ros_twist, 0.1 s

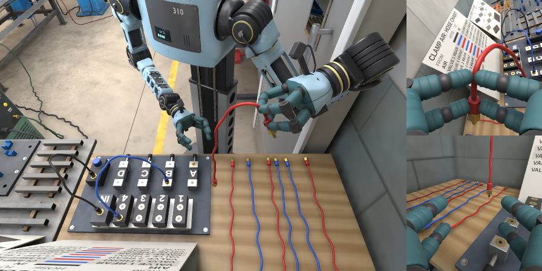R 268 170 971, 44 90 -3, 90 -44 0, 60, tips 19 -38 131, 19 39 131, -19 39 131, -19 -39 131. L 370 394 1269, 73 -59 -34, -67 -55 -49, 1, tips 19 8 107, 19 -9 109, -19 -11 108, -19 12 108. Base. Camera 670 483 1591, -52 -38 -77, -53 84 -6

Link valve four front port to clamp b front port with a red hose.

right_twist: {linear: {x: 0.000, y: 0.000, z: 0.000}, angular: {x: 0.00, y: 0.00, z: 0.00}}
right_gripper: {position: 0.060}
right_thumb: {thumb_x: 0.000, thumb_y: 0.000, thumb_z: 0.000}
right_index: {index_x: 0.000, index_y: 0.000, index_z: 0.000}
right_middle: {middle_x: 0.000, middle_y: 0.000, middle_z: 0.000}
right_ring: {ring_x: 0.000, ring_y: 0.000, ring_z: 0.000}
left_twist: {linear: {x: -0.036, y: -0.095, z: 0.066}, angular: {x: 0.08, y: -0.30, z: -0.54}}
left_gripper: {position: 0.000}
left_thumb: {thumb_x: 0.000, thumb_y: 0.000, thumb_z: 0.000}
left_index: {index_x: 0.000, index_y: 0.000, index_z: 0.000}
left_middle: {middle_x: 0.000, middle_y: 0.000, middle_z: 0.000}
left_ring: {ring_x: 0.000, ring_y: 0.000, ring_z: 0.000}
cmd_vel: {linear: {x: 0.000, y: 0.000}, angular: {z: 0.00}}
